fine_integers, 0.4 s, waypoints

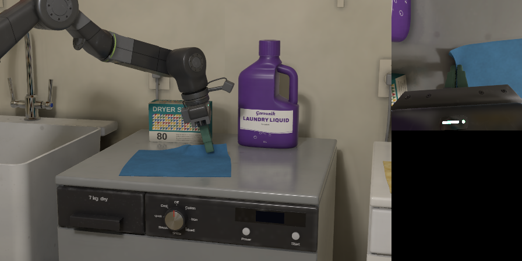R 576 586 874, 22 13 -97, 22 -97 -8, 3. Camera 985 -994 1248, -27 94 -20, 96 27 0
57590,58552,87442,-29963,-3185,-3563,267

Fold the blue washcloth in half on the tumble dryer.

56369,57556,89857,-27677,-2657,-2208,267
